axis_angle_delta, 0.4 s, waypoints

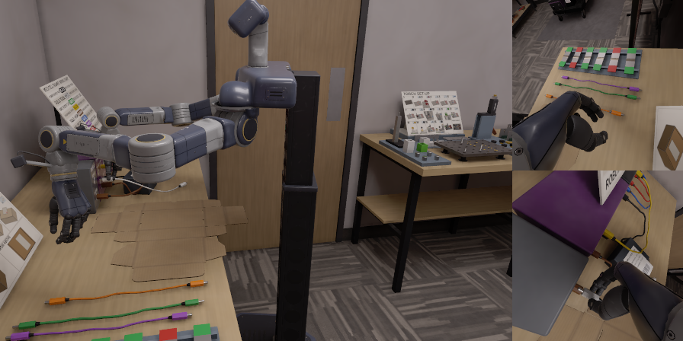R 596 -104 124, -4 42 -91, 16 -89 -42, 10, tips 17 32 125, 24 57 126, 7 58 125, -10 43 56, -22 42 50. L 506 415 178, 39 -1 -92, 78 -52 34, 24, tips 15 -27 125, 24 -67 125, 6 -67 125, -10 -40 66, -21 -39 59. Base. Camera -19 1226 667, 4 -94 -35, -100 -5 2

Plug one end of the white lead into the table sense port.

right position: 1.3 0.4 0.0; rotation: 0.10 -0.19 0.98 2.8; gripper: 0.0; thumb: 0.3 2.2 -0.8; index: -0.3 -1.3 -0.5; middle: -0.1 -0.9 -0.4; ring: 0.0 0.0 0.0; little: 0.1 -0.1 0.0
left position: 0.0 0.0 0.0; rotation: 0.26 -0.96 -0.08 0.1; gripper: 2.5; thumb: 0.0 0.0 0.0; index: 0.0 0.0 0.0; middle: 0.0 0.0 -0.1; ring: 0.0 0.0 0.0; little: 0.0 0.0 0.0
base: 0.0 0.0 0.0
